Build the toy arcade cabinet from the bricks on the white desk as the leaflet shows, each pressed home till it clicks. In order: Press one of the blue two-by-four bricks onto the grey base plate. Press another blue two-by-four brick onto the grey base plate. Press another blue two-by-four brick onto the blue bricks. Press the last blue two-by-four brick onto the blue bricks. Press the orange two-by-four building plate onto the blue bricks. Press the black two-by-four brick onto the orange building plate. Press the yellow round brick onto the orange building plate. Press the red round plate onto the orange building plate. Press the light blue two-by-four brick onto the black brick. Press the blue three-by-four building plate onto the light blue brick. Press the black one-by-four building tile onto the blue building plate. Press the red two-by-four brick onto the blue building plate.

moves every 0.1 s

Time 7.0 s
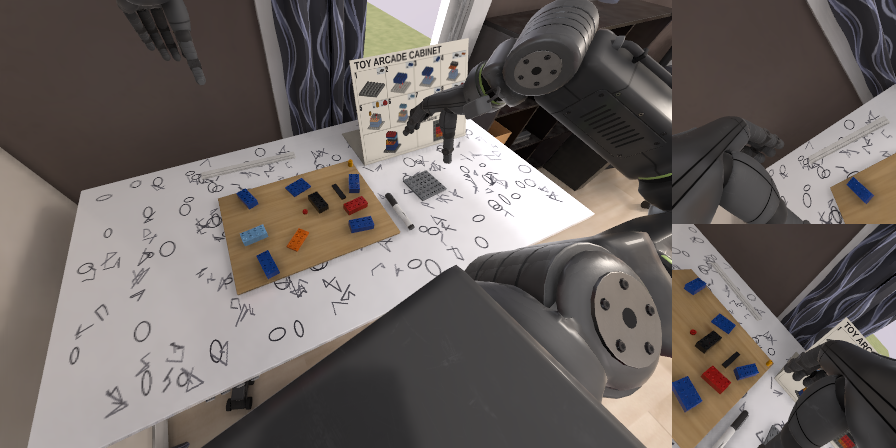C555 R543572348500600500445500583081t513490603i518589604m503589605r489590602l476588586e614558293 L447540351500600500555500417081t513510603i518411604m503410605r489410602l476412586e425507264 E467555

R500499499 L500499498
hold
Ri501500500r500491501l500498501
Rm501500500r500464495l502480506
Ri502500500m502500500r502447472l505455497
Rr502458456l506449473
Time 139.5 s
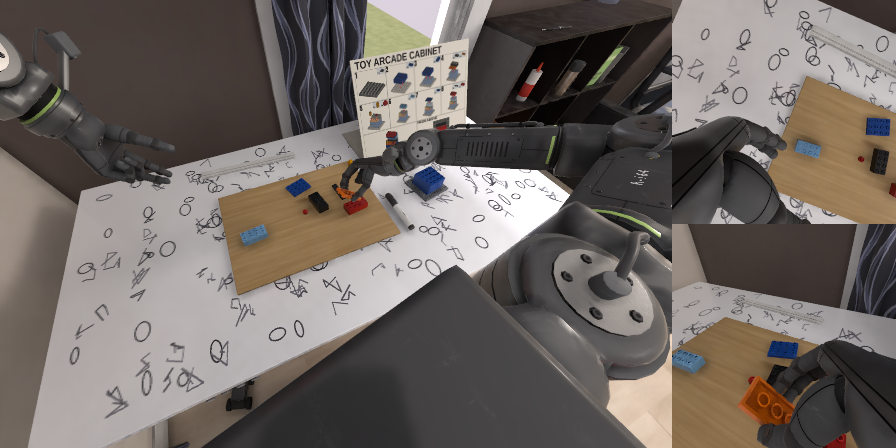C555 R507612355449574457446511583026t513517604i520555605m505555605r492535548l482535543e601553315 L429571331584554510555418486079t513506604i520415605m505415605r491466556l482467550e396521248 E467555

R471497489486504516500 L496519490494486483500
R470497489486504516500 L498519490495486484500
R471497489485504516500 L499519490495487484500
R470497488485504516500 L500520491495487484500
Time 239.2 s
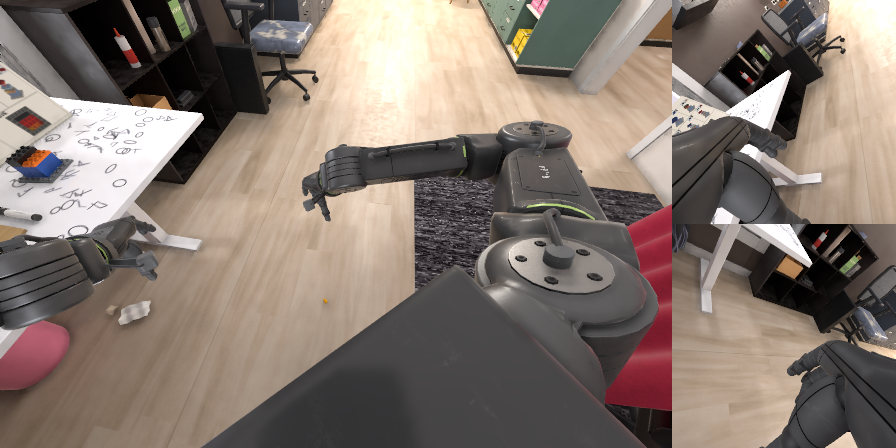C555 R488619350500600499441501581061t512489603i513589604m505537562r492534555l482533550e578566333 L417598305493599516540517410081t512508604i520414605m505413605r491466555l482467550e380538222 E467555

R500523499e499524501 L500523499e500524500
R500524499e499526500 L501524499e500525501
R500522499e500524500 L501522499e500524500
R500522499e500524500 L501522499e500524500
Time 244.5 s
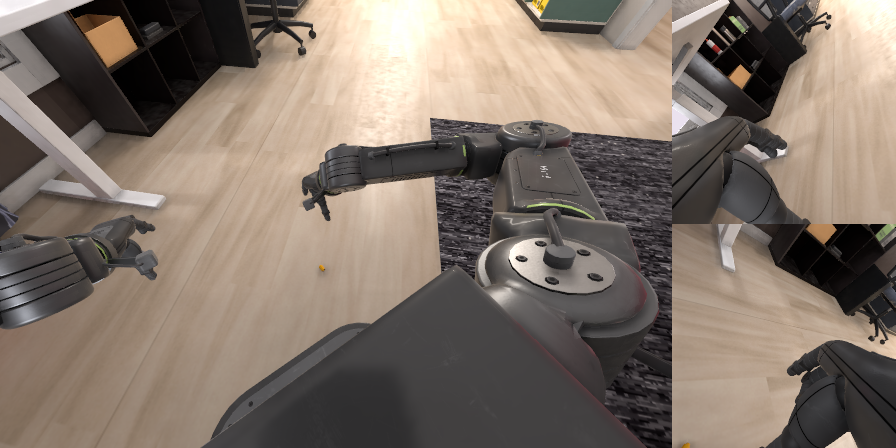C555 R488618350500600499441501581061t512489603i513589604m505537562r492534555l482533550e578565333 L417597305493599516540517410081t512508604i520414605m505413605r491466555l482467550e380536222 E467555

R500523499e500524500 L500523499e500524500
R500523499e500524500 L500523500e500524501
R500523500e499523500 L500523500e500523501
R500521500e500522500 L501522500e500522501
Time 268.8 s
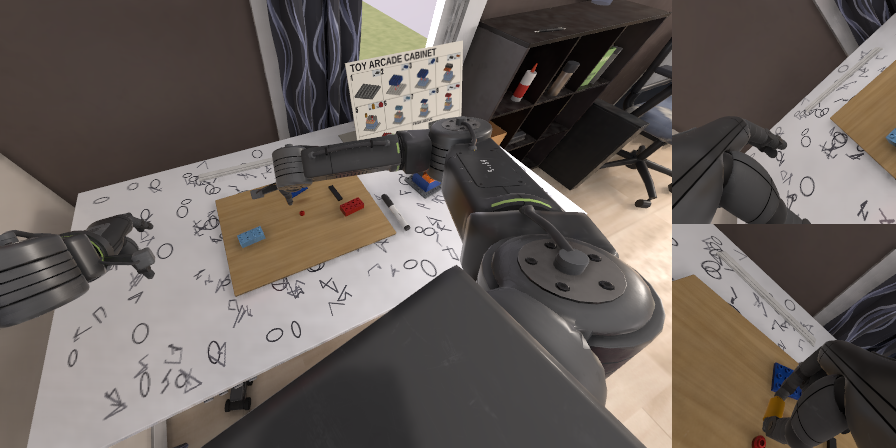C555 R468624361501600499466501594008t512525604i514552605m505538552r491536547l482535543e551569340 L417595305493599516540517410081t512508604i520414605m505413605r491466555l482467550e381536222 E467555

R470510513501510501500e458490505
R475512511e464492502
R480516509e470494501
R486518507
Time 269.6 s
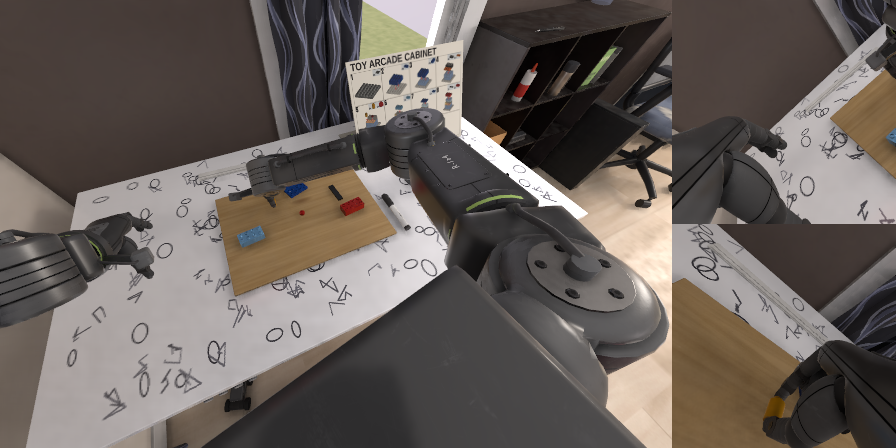C555 R456634366500600499474501597008t512525604i514552605m505538552r491536547l482535543e535567341 L417595305493599516540517410081t512508604i520414605m505413605r491466555l482467550e381536221 E467555

R501511500
R501508500
R501506500t502512497i502485495
hold
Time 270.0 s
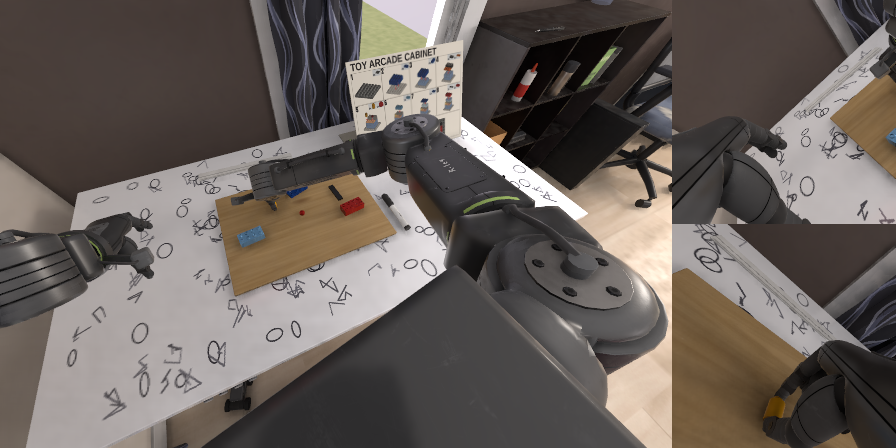C555 R456638367500600499475501597008t512525604i514552605m505538552r491536547l482535543e534569340 L417595305493599516540517410081t512508604i520414605m505413605r491466555l482467550e381536221 E467555

hold
hold
R499499498500505500500
R498498498500510500500e488499498
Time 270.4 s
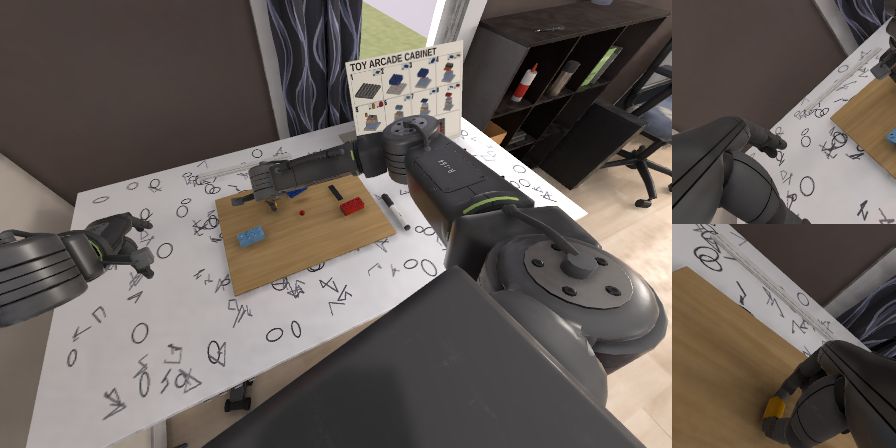C555 R456638367500600499476501597008t513524604i514552605m505538552r491536547l482535543e534569340 L417595305493599516540517410081t512508604i520414605m505413605r491466555l482467550e381536222 E467555

R496497497500516500500e481496498
R495496497500519500500e476492498
R495497496500521500500e472491497
R494498496500522500500e470491495
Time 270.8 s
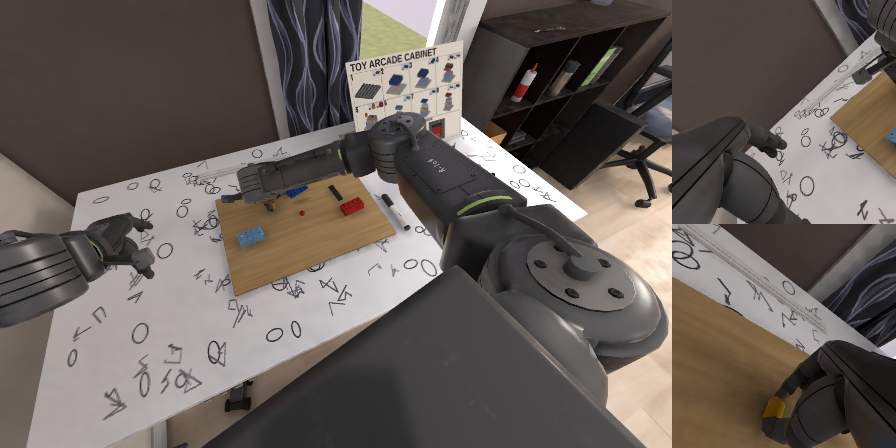C555 R454638366500600499495501600008t513524604i514552605m505538552r491536547l482535543e528568339 L417595305493599516540517410081t512508604i520414605m505413605r491466555l482467550e381536222 E467555

R494499497501523500500e469491494
R494500497501522500500e469493493
R495501498500520499500e471492492
R497501498500516499500t503513496i502486495e475491493
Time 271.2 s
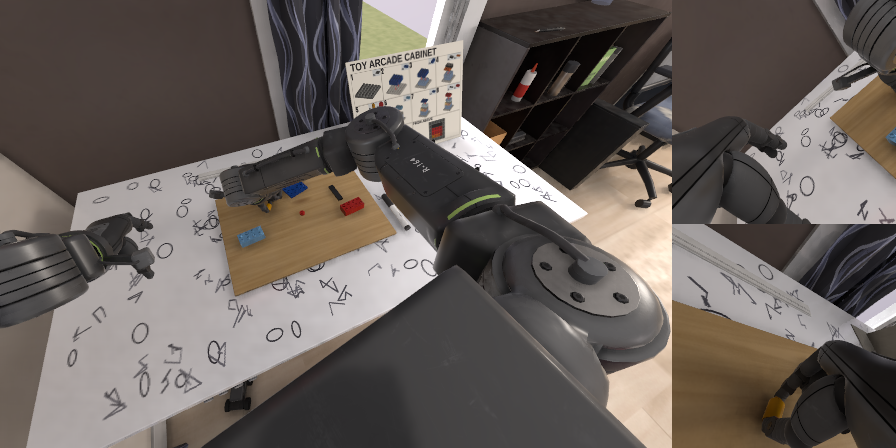C555 R452638365500600499521501598008t513524604i514552605m505538552r491536547l482535543e518565337 L417595305493599516540517410081t512508604i520414605m505413605r491466555l482467550e381536222 E467555

R499501498500511500500
R500502498e488493497
R501501499500502500500
R500502499e493494497
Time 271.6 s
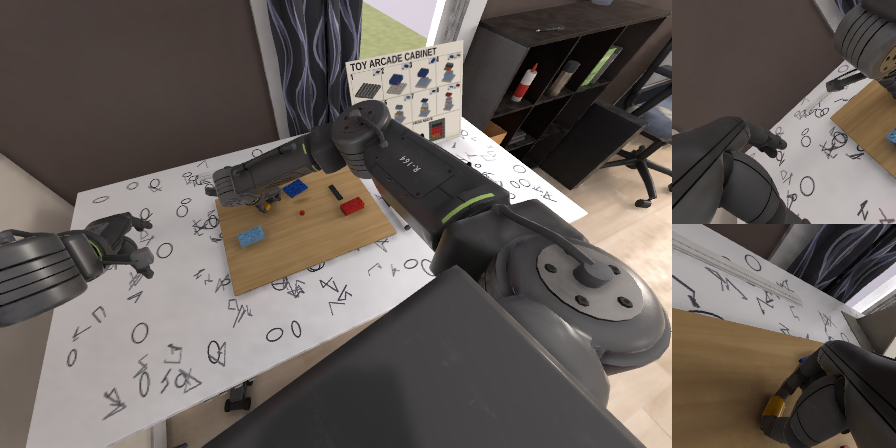C555 R452638365500600500530501595008t514524604i514552605m505538552r491536547l482535543e514562336 L417595305493599516540517410081t512508604i520414605m505413605r491466555l482467550e381536222 E467555

hold
Rt500513497
hold
hold
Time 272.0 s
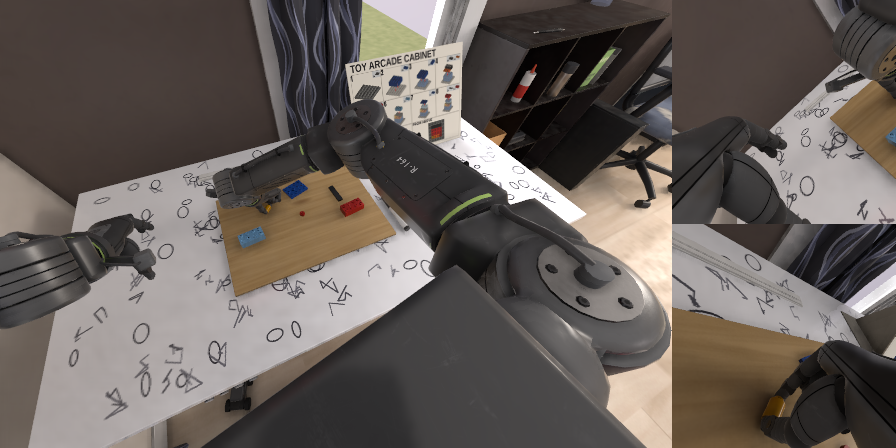C555 R451639365500600500530500595008t514524604i513552605m505538552r491536547l482535543e512562336 L417596305493599516540517410081t512508604i520414605m505413605r491466555l482467550e381536222 E467555

hold
R501501499
R502500499e498496500
hold
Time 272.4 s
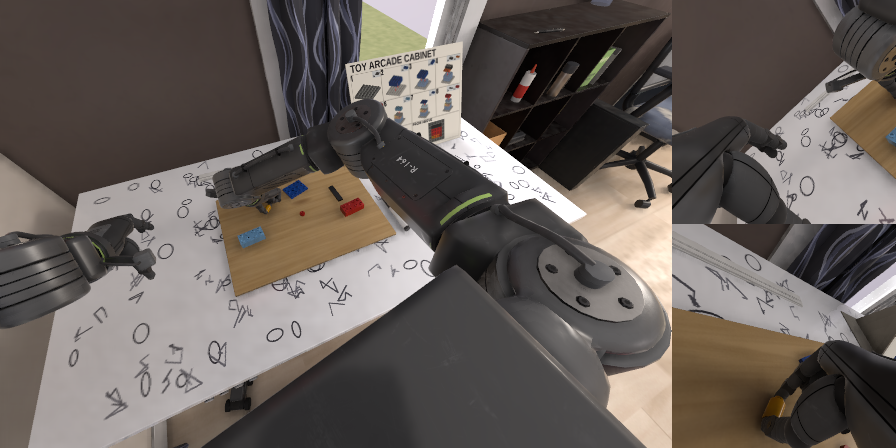C555 R452639365500600500530500595008t514524604i513552605m505538552r491536547l482535543e512561336 L417596305493599516540517410081t512508604i520414605m505413605r491466555l482467550e381536222 E467555

hold
hold
hold
Rt500507499i501493498
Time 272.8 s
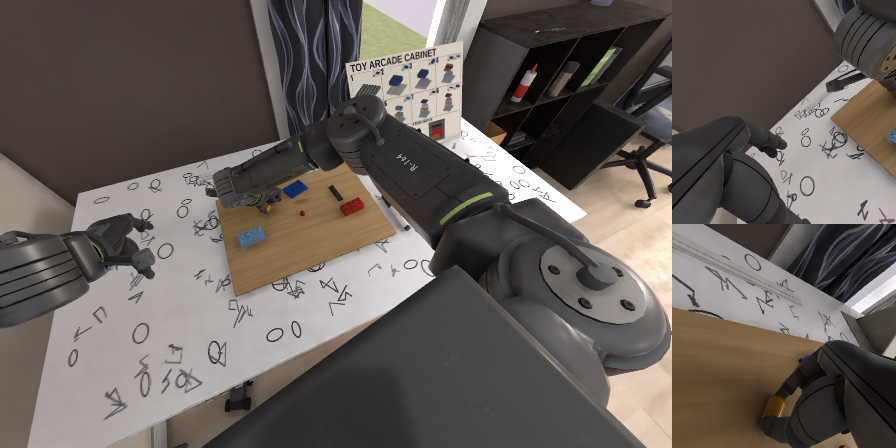C555 R452639365500600500530500595008t514524604i514552605m505538552r491536547l482535543e512560336 L417595305493599516540517410081t512508604i520414605m505413605r491466555l482467550e381536222 E467555

Rt500499500i500499500
Ri500501500
Rt500499500i500501500
Rt500499500i500502500
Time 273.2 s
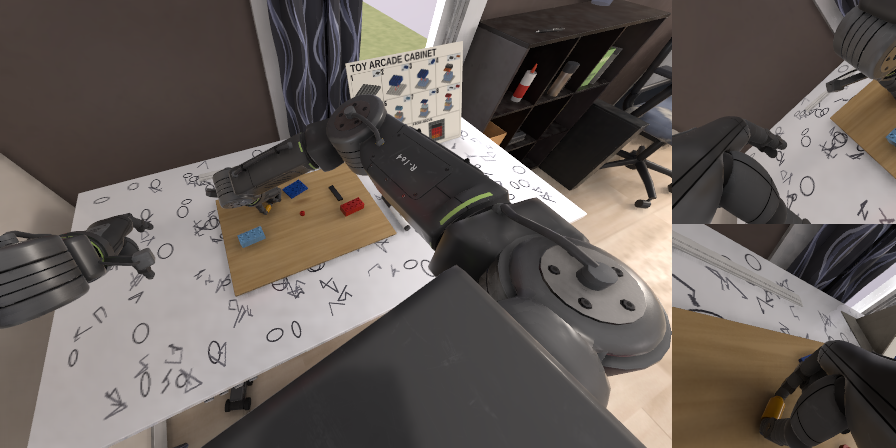C555 R452639365500600499530500595011t513522605i514553605m505538552r491536547l482535543e512560336 L417596305493599516540517410081t512508604i520414605m505413605r491466555l482467550e381536222 E467555

Rt500498500i500503500
Rt500491500i500511500m500499504r500500502l500500502
Rt499490500i499513500m500499505r500499503l500499503
Rt499490499i499513499m500500505r500498506l501498505
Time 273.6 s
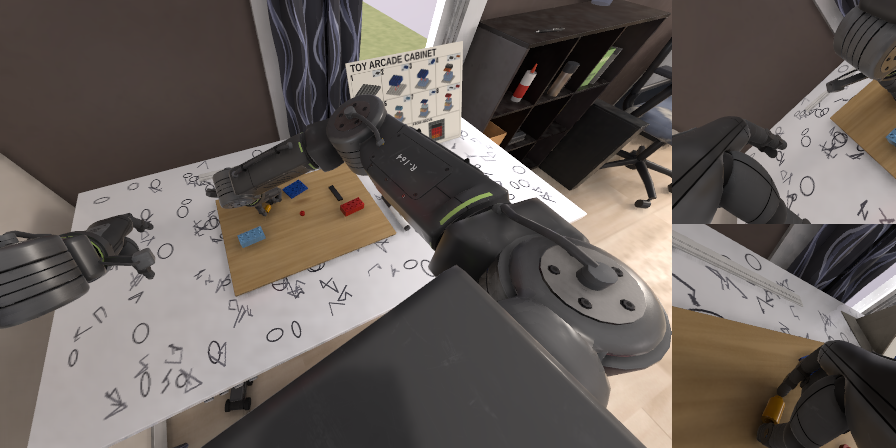C555 R452639365500600499530501595022t513515605i513561605m505537555r491535549l482535544e512560336 L417596305493599516540517410081t512508604i520414605m505413605r491466555l482467550e381536222 E467555

Rt500498500m500500505l500499503
Rt500502500i499505500m500500505r500500503l500500502
Ri500499501m500499504r500500502l500500501
Rt500504500i500495501r500500502l500500501
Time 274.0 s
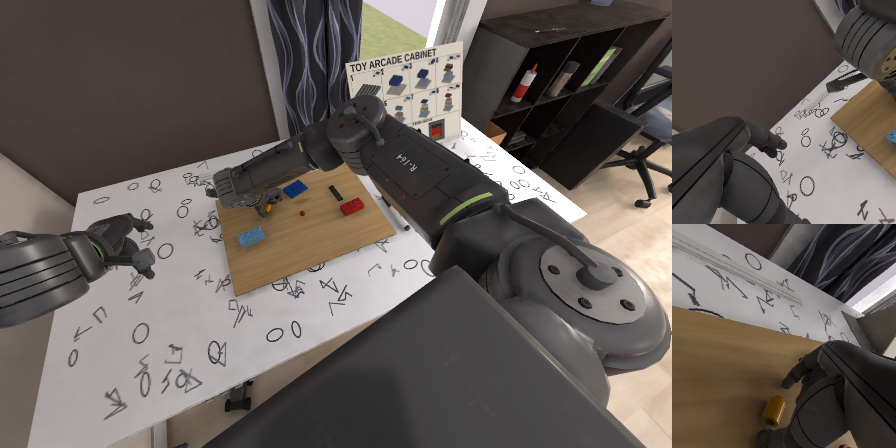C555 R452639365500600499530501595027t513513605i512569605m505537562r491534554l482533548e512560336 L417596305493599516540517410081t512508604i520414605m505413605r491466555l482467550e381536222 E467555

Rl500500501
Rt500505500l501500501
Rt501510499i501490499m500500498r500500499l501500500
Rt501515497i502484497m500500497r500500497l501500498
Rt500496500i500499500m500500501r500500501l500500501
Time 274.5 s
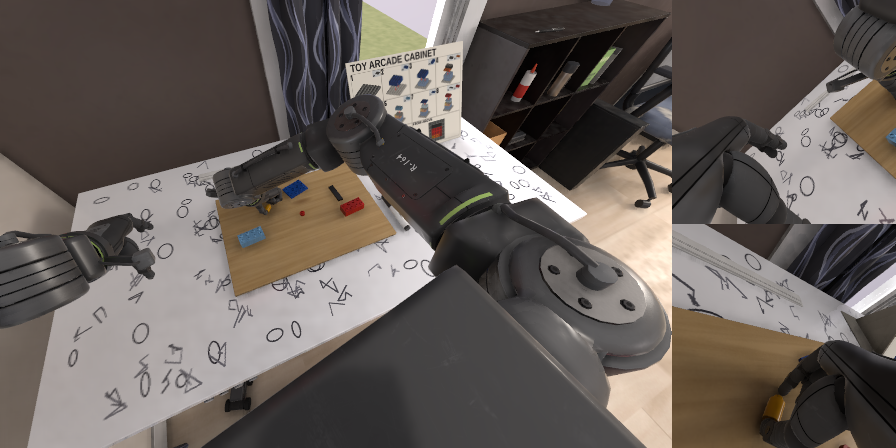C555 R452639365500600499530500595010t513524604i513557604m505536560r491534554l482533548e512560336 L417596305493599516540517410081t512508604i520414605m505413605r491466555l482467550e381536222 E467555

Rt499490501i499507501m500500502
Rt499489501i499509501r500500502
Rt499495500i499507500
Rt500499500
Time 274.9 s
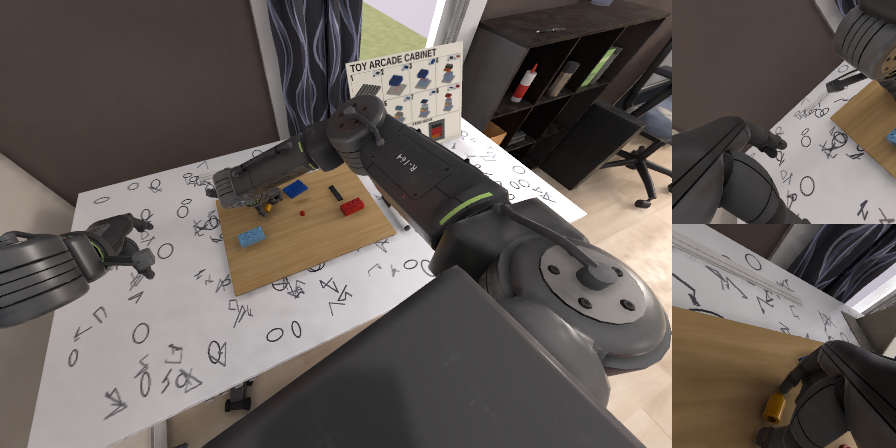C555 R452639365500600499530500595024t512514604i513564605m505536562r491534556l482533550e512560336 L417596305493599516540517410081t512508604i520414605m505413605r491466555l482467550e381536222 E467555

Ri500503500
Ri500502501
Ri500501501
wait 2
R501497499500498501500i500499500
R501494499499496502500e504491503
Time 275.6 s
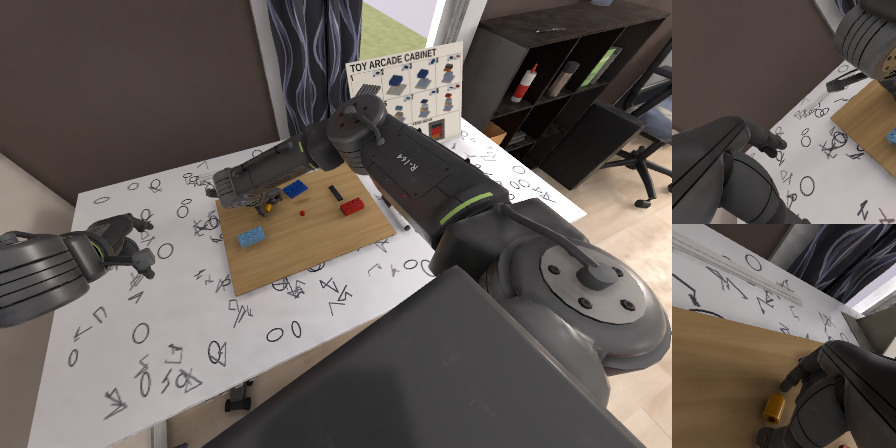C555 R452639365500600500529500596024t512514604i512566606m505536562r491534556l482533550e513560336 L417596305493599516540517410081t512508604i520414605m505413605r491466555l482467550e381536222 E467555

R501492500498491504500
R502492500497486506500i500499500
R503494500496482507500
R503496501496480508500
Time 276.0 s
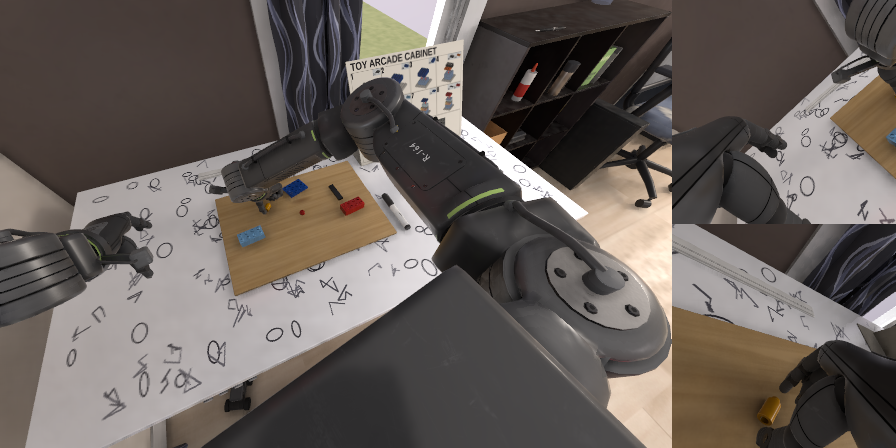C555 R452636365494600496513505599024t512514604i512565606m505536562r491534556l482533550e518555339 L417595305493599516540517410081t512508604i520414605m505413605r491466555l482467550e381536221 E467555

R503498501495479508500
R502499501495479508500e526497507
R502499501495479508500
R502499501496479509500
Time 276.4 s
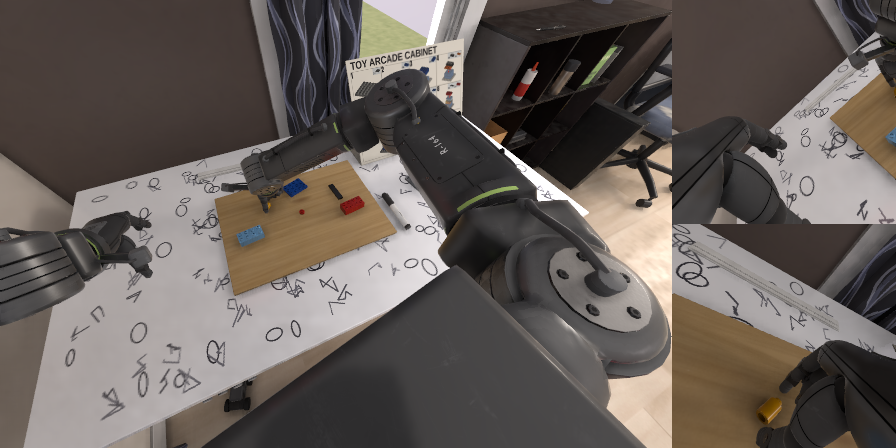C555 R452635365487598488488511599024t512514604i512565606m505536562r491534556l482533550e527553341 L417594305493599516540517410081t512508604i520414605m505413605r491466555l482467550e381535221 E467555

R502499501495479509500
R502499501495478509500e520500503
R502499501495478509500
R502499501495478509500
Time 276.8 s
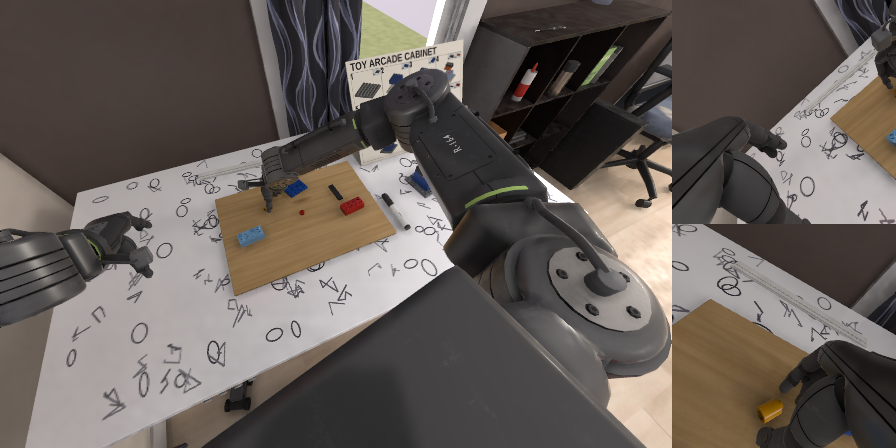C555 R452635365482596478463514592024t512514604i512565606m505536562r491534556l482533550e534554342 L417595305493599516540517410081t512508604i520414605m505413605r491466555l482467550e381536221 E467555

R502500501495479509500
R501500502495479508500
R501499503496479508500
R501499502496479509500
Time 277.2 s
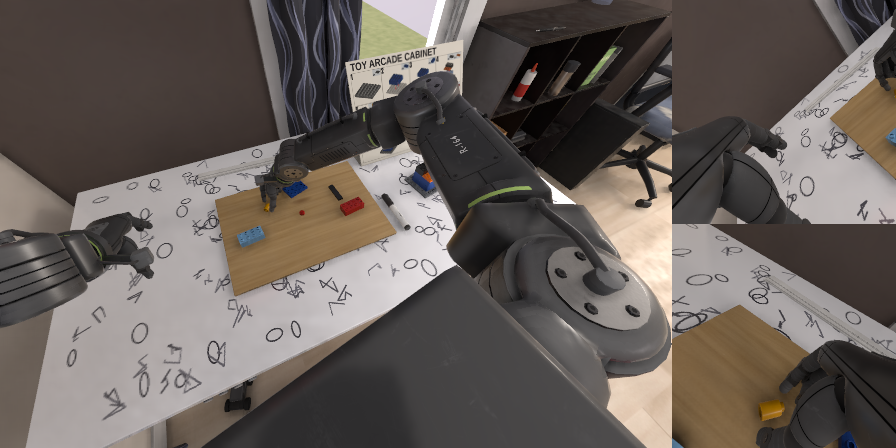C555 R452636365480593468440514579024t512514604i512565606m505536562r491534556l482533550e538555343 L417595305493599516540517410081t512508604i520414605m505413605r491466555l482467550e381536221 E467555

R501499502496479509500
R501500502496479509500
R500500502496479509500
R501501501496478509500
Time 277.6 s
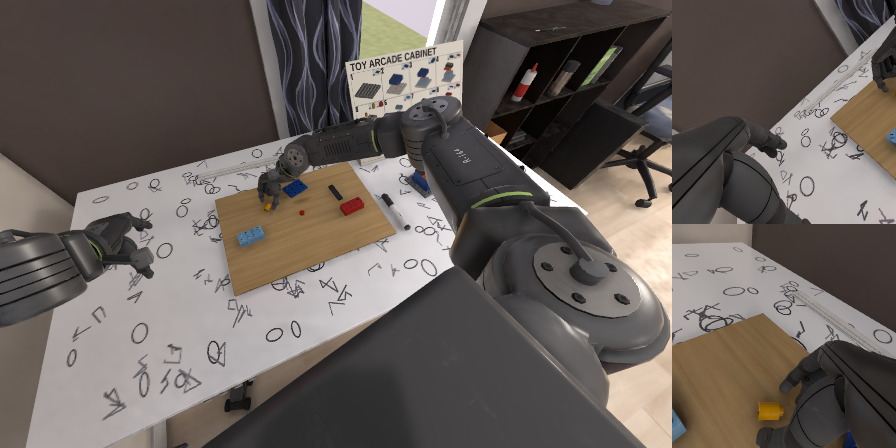C555 R452636366480589459422511562024t512514604i512565606m505536562r491534556l482533550e542563342 L417595305493599516540517410081t512508604i520414605m505413605r491466555l482467550e381536221 E467555

R501501501496478509500
R501501500496478509500
R500500500495478509500
R500500500495479509500
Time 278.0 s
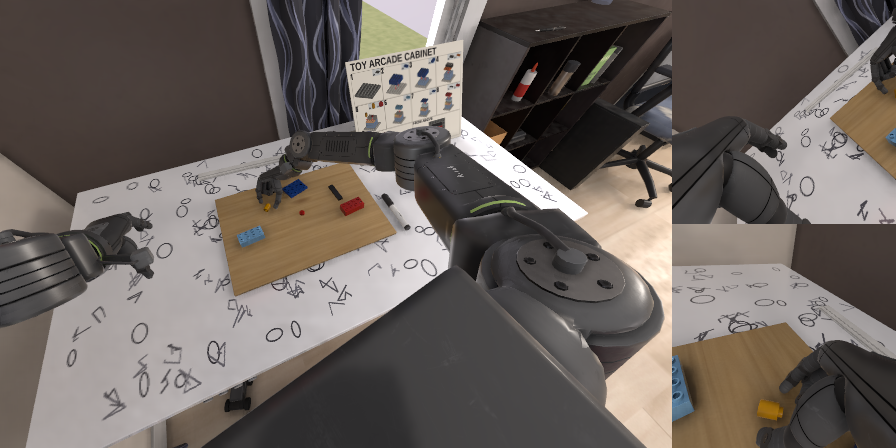C555 R452636366483585449408506540024t512514604i512565606m505536562r491534556l482533550e539573339 L417595305493599516540517410081t512508604i520414605m505413605r491466555l482467550e381536221 E467555

R500500500496483507500
R500500500498488506500
R500499499499493503500
R501499499
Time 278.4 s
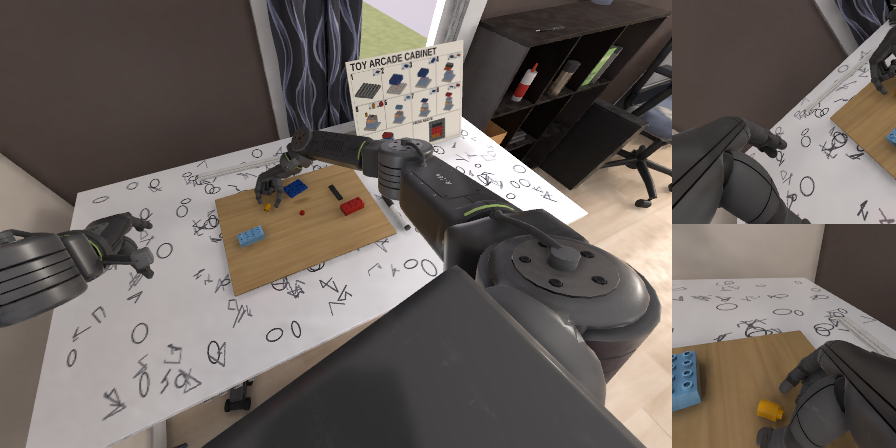C555 R452636366485582444404501527024t512514604i512565606m505536562r491534556l482533550e532577337 L417595305493599516540517410081t512508604i520414605m505413605r491466555l482467550e381536221 E467555

hold
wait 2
R499501498
R498503497
R498505496
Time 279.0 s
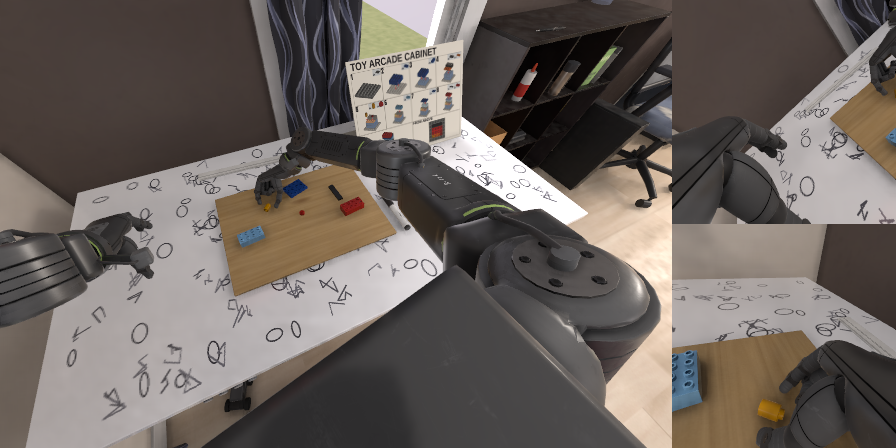C555 R452636366486582444403501526024t512514604i512565606m505536562r491534556l482533550e531578337 L417595305493599516540517410081t512508604i520414605m505413605r491466555l482467550e381536221 E467555

R499505497
R500504498
R500503498
hold
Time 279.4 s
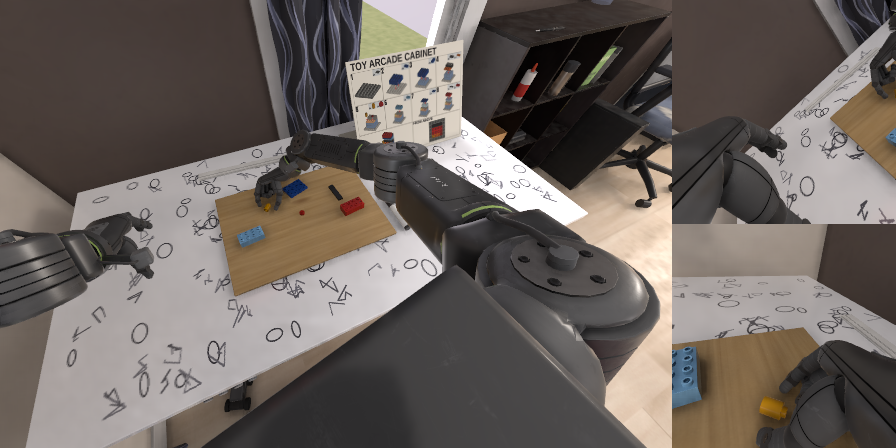C555 R451638366486582444403501526024t512514604i512565606m505536562r491534556l482533550e530579336 L417595305493599516540517410081t512508604i520414605m505413605r491466555l482467550e381536221 E467555

R500501499
hold
Ri500500499
hold
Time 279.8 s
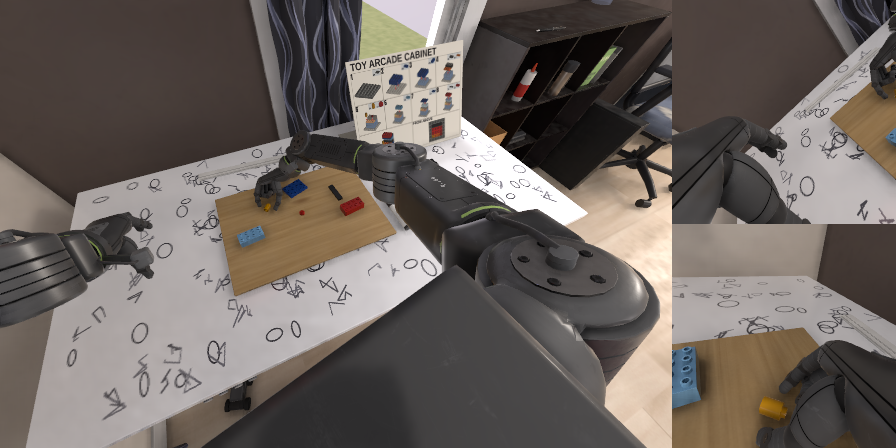C555 R451638366486582444403501526023t513514604i513564605m505536562r491534556l482533550e530579336 L417595305493599516540517410081t512508604i520414605m505413605r491466555l482467550e381536222 E467555

hold
R501499498
hold
hold
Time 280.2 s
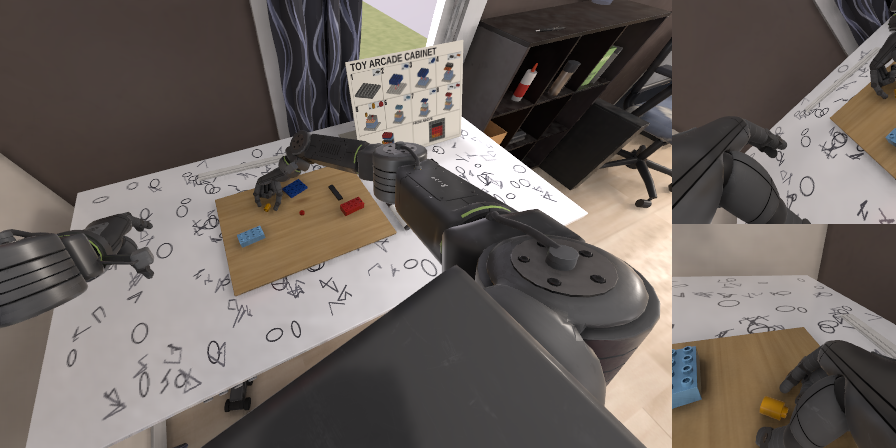C555 R451638366486582444403501526023t513514604i513564605m505536562r491534556l482533550e530579336 L417595305493599516540517410081t512508604i520414605m505413605r491466555l482467550e381536221 E467555

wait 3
R500498498
Re497497500
hold
Ri500500501
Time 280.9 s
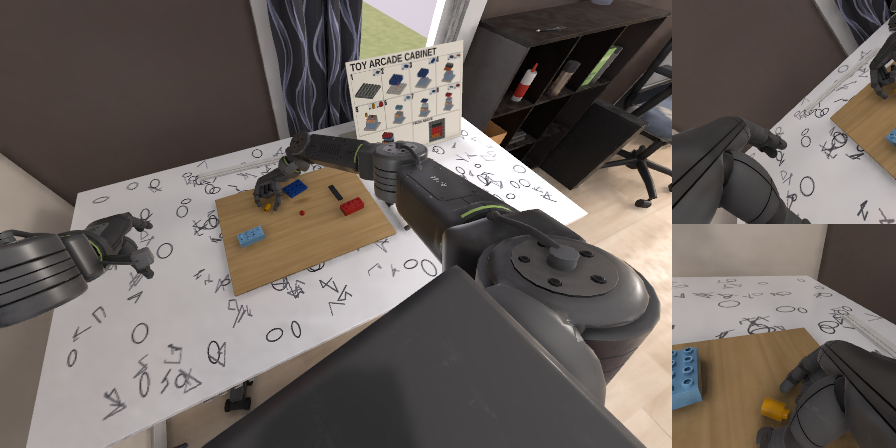C555 R451638365486582444403501526023t513514604i513564605m505536562r491534556l482533550e530578336 L417595305493599516540517410081t512508604i520414605m505413605r491466555l482467550e381536221 E467555

hold
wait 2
Rt500503500i500496500
Rt500505500i500494500
Ri500494500
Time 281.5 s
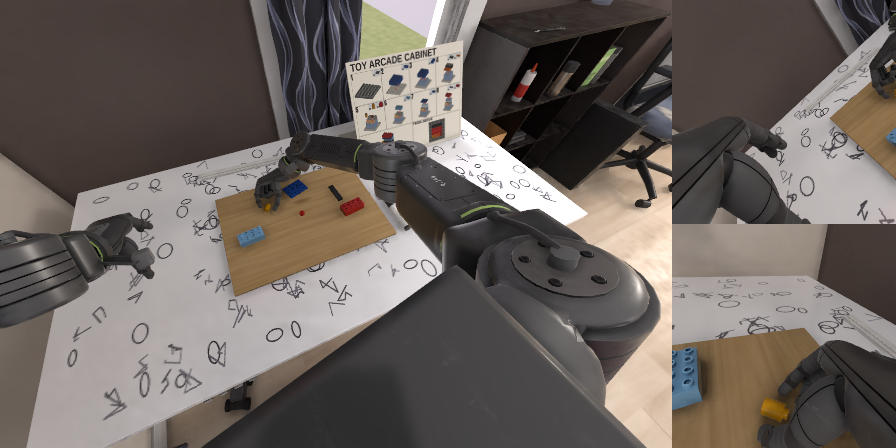C555 R451638365486582444403501526018t513518604i513560606m505536562r491534556l482533550e530578336 L417595305493599516540517410081t512508604i520414605m505413605r491466555l482467550e381536221 E467555

Rt500504500i500493500
Rt500504500i500493500
Rt500504500i501493500
Rt500504500i501493500
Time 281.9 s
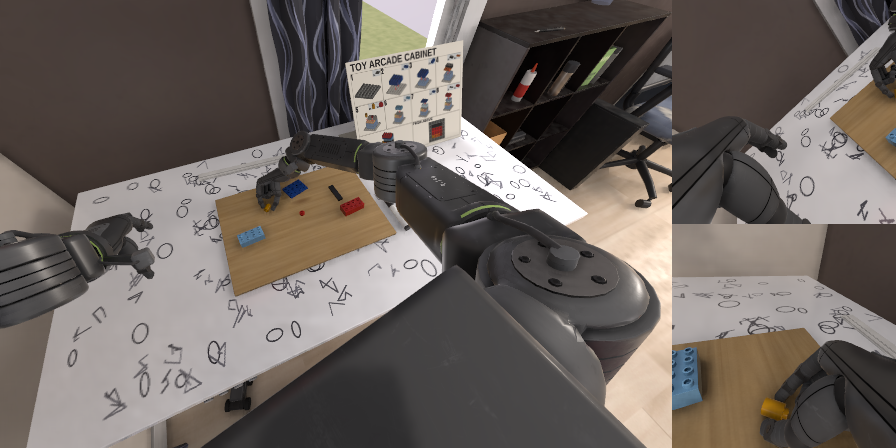C555 R451638365486582444403501526009t513522605i513552606m505536562r491534556l482533550e530578336 L417595305493599516540517410081t512508604i520414605m505413605r491466555l482467550e381536221 E467555

Rt500504500i501493500
Rt500504500i501493500
Rt500502500i500496499
Rt500506498i501492496m500500499r500500499l500500499
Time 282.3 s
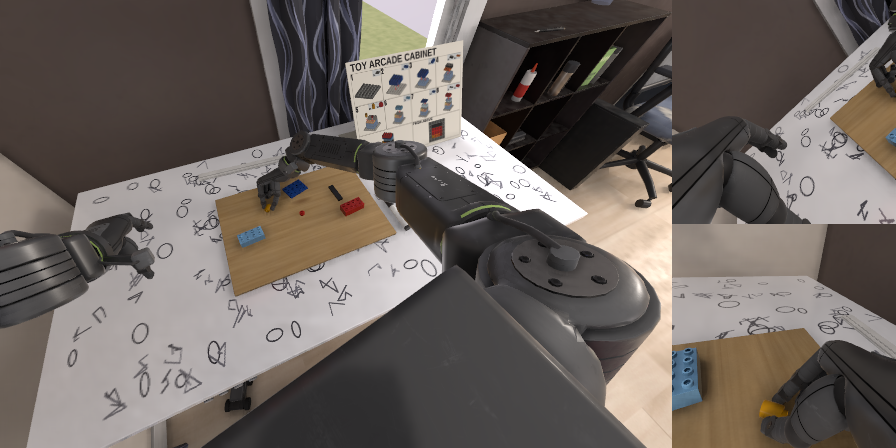C555 R451638365486582444403501526006t513523605i513548607m505536562r491534556l482533550e530578336 L417595305493599516540517410081t512508604i520414605m505413605r491466555l482467550e381536222 E467555

Rt501511497i502488495m500500497r500500497l500500498
Rt501512496
Rt501514496i502489496m500500497l501500498
Rt501513497m500500497r500500498l501501498
